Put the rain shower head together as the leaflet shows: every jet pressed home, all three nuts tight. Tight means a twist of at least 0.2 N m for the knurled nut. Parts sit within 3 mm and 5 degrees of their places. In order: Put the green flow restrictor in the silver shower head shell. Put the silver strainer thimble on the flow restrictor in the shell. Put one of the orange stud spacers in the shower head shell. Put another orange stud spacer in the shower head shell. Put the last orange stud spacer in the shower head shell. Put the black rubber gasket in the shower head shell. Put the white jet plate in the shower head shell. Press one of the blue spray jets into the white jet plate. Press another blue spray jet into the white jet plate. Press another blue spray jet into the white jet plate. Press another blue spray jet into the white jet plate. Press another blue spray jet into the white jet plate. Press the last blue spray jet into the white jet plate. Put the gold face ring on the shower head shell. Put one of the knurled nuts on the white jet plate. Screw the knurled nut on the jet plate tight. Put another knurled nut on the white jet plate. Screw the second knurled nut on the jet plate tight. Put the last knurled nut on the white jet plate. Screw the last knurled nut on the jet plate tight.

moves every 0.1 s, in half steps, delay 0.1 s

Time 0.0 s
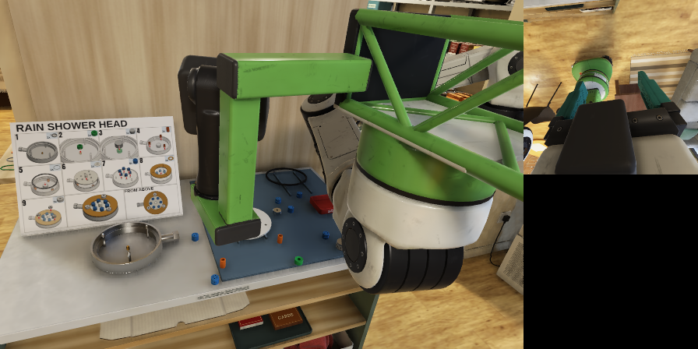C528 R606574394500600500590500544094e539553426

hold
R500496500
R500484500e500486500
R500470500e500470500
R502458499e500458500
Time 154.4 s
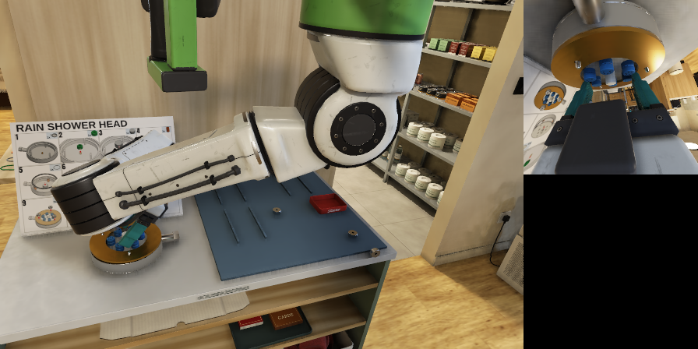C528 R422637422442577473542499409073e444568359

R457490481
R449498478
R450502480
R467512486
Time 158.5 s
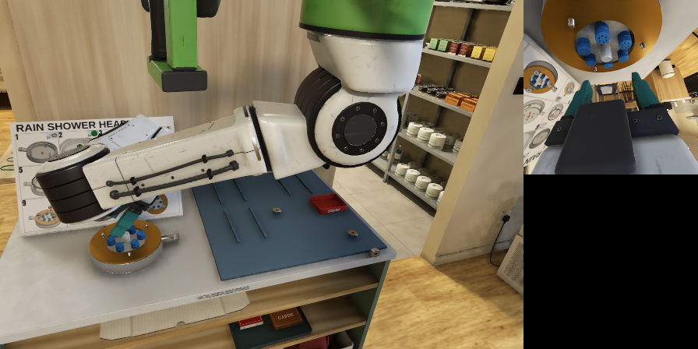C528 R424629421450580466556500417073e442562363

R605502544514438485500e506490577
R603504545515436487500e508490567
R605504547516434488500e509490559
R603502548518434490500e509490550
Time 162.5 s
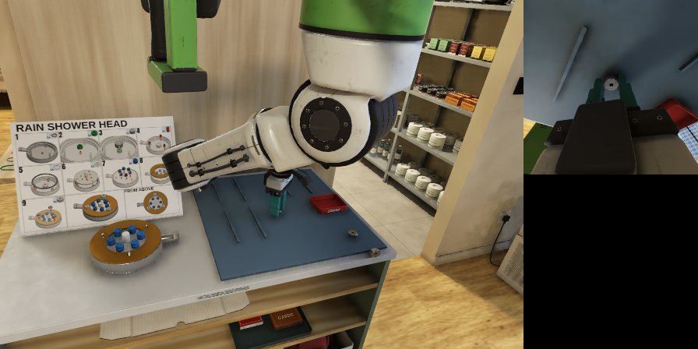C528 R522648473500600500543500590025e469580410

hold
R500486500
R500460500
R489434496500494500500e480470501
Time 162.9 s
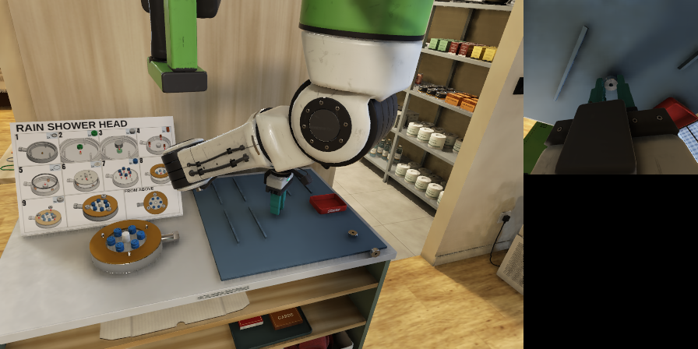C528 R522646473500600500543500590024e469579410

R473420487500486500500e468466491
R449426478500470500500e459474472
R428446470498454501500e457488450
R413464464498444501500e456498435
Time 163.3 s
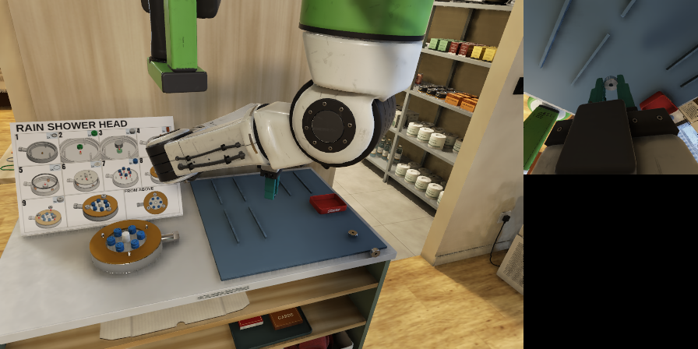C528 R512629469500600500523500597024e460573404

R409482460499442498500e460504426
R406492460500442500500
R404496459500442500500
R404500459500440500500
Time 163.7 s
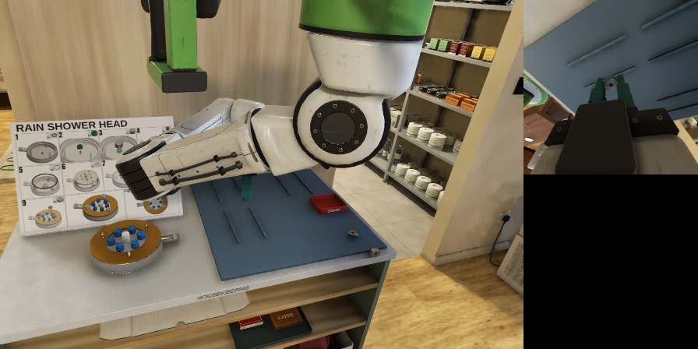C528 R492627460500600500480500598024e453575387

R404500459500440500500e481508426
R406500460498442501500e483502432
R404498459498442501500e489504435
R405500461500440500500e493506437
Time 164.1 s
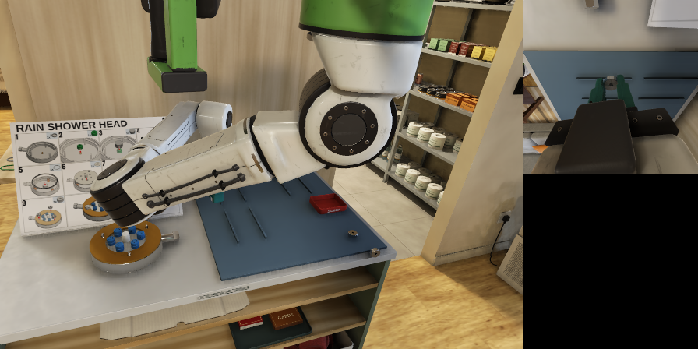C528 R472627451500600500440500580024e450577372

R405500461500440500500e494504441
R406500460500442500500e497504447
R405500458500442500500e499504453
R408502461498448501500e500502460
